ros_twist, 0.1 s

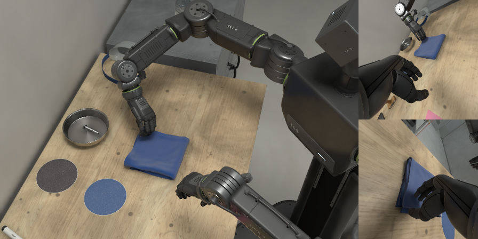R 452 -379 44, 19 4 -98, -31 95 -2, 25, tips 13 20 104, 18 58 105, 3 58 105, -10 58 102, -24 59 92. L 478 -11 171, 0 0 -100, -18 98 0, 30, tips 13 -18 104, 18 -61 105, 3 -61 105, -10 -61 102, -23 -63 92. Camera 817 493 1175, -32 -57 -76, -87 49 0

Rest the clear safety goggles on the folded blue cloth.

right_twist: {linear: {x: -0.003, y: 0.000, z: 0.093}, angular: {x: 0.00, y: 0.00, z: 0.00}}
right_gripper: {position: 0.024}
right_thumb: {thumb_x: 0.000, thumb_y: 0.000, thumb_z: 0.000}
right_index: {index_x: 0.000, index_y: 0.000, index_z: 0.000}
right_middle: {middle_x: 0.000, middle_y: 0.000, middle_z: 0.000}
right_ring: {ring_x: 0.000, ring_y: 0.000, ring_z: 0.000}
right_little: {little_x: 0.000, little_y: 0.000, little_z: 0.000}
left_twist: {linear: {x: 0.000, y: 0.000, z: 0.000}, angular: {x: 0.00, y: 0.00, z: 0.00}}
left_gripper: {position: 0.030}
left_thumb: {thumb_x: 0.000, thumb_y: 0.000, thumb_z: 0.000}
left_index: {index_x: 0.000, index_y: 0.000, index_z: 0.000}
left_middle: {middle_x: 0.000, middle_y: 0.000, middle_z: 0.000}
left_ring: {ring_x: 0.000, ring_y: 0.000, ring_z: 0.000}
left_little: {little_x: 0.000, little_y: 0.000, little_z: 0.000}
